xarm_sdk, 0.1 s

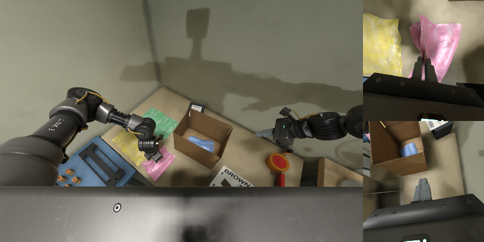R 389 -363 279, 29 50 -82, 87 -50 0, 0. L 346 156 57, 0 1 -100, -70 -72 0, 8. Base. Head 0 56. Camera 121 1 783, 56 0 -83, 0 -100 0
right.set_servo_cartesian([388.6, -363.1, 278.8, 180.0, -35.2, 60.0])
right.set_gripper_position(0)
left.set_servo_cartesian([346.3, 155.6, 57.0, -179.9, 0.3, -44.1])
left.set_gripper_position(63)
base.move(0.0, 0.0, 0.0)
head.move(0.1, 56.0)

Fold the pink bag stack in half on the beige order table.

right.set_servo_cartesian([388.4, -364.2, 278.2, 180.0, -35.3, 59.9])
left.set_servo_cartesian([350.8, 161.0, 36.4, -180.0, 0.1, -44.2])
left.set_gripper_position(39)
head.move(0.2, 56.0)
